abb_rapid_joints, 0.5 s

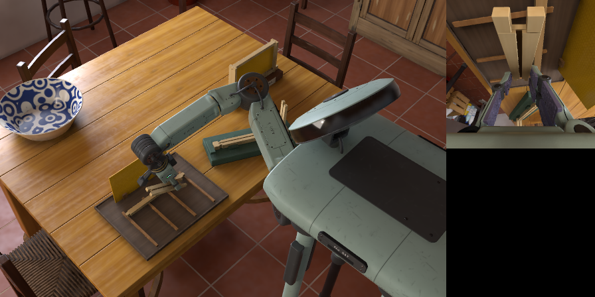R joints 31 114 -92 115 -74 99 0, 622 116 97, 3 -36 -93, 99 -13 8, 33. Torso joints 618. Camera -221 766 1406, 47 -49 -74, -72 -70 1
MoveAbsJ [31.2,113.7,-92.0,114.7,-73.8,99.3,-0.5], vmax, fine, tool0;
g_MoveTo 33.0;
Set_torso [618.2];

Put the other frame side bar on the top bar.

MoveAbsJ [59.3,106.0,-79.2,124.0,-76.7,89.1,-9.3], vmax, fine, tool0;
g_MoveTo 0.0;
Set_torso [617.3];
